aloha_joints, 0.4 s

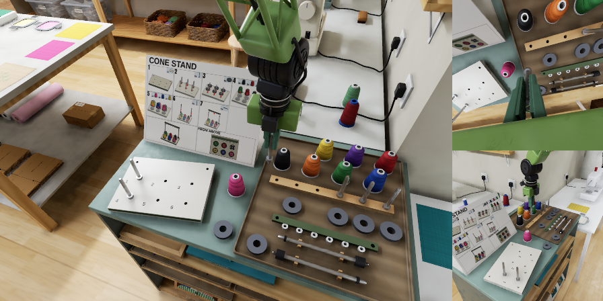R joints 15 49 98 -1 33 -14, 875 -215 189, 0 -1 -100, 0 -100 1, 8. Torso joints 855. Camera 408 -300 683, 62 28 -73, 35 -93 -6
[0.257, 0.858, 1.708, -0.010, 0.571, -0.251, 0.08, 0.855]

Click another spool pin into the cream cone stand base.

[0.162, 0.824, 1.802, -0.006, 0.515, -0.160, 0.00, 0.855]
